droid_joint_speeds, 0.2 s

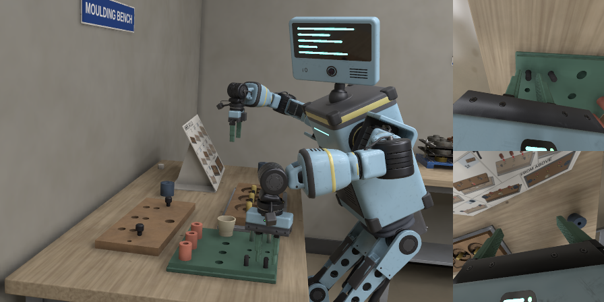R joints 139 76 -98 112 -79 101 -121, 421 -409 171, -1 1 -100, -37 -93 0, 110. L joints 134 76 -120 83 -84 78 -109, 473 566 27, 0 -1 -100, 91 -42 0, 28. Torso joints 409. Base. Camera 742 1669 519, -13 -97 -19, -99 12 6

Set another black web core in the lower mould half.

[0.00, 0.00, 0.00, 0.00, 0.00, 0.00, 0.00, 0.00, 0.00, 0.00, 0.00, -0.01, 0.00, 0.01, 0.00, 1.00, 0.000, 0.000, 0.000, 0.00]
